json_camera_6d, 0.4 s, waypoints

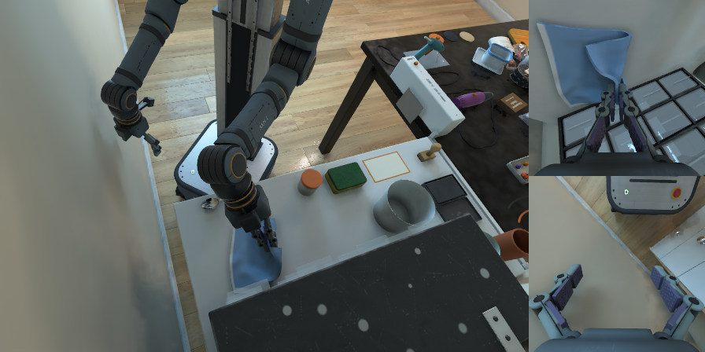R -398 -97 906, -13 47 87, 90 43 -10, 106. L 10 144 604, 35 71 61, 92 -37 -11, 3. Camera 1450, 13 -47 -87
{"right": {"position": [-0.398, -0.097, 0.906], "rotation": [0.420, -0.772, 0.476, 0.898, 0.429, -0.097], "gripper": 0.106}, "left": {"position": [0.010, 0.144, 0.604], "rotation": [-0.146, -0.598, 0.788, 0.925, -0.365, -0.106], "gripper": 0.003}}

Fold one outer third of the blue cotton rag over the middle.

{"right": {"position": [-0.398, -0.097, 0.906], "rotation": [0.420, -0.772, 0.477, 0.898, 0.428, -0.098], "gripper": 0.106}, "left": {"position": [-0.009, 0.154, 0.614], "rotation": [-0.044, -0.669, 0.742, 0.820, -0.449, -0.355], "gripper": 0.005}}
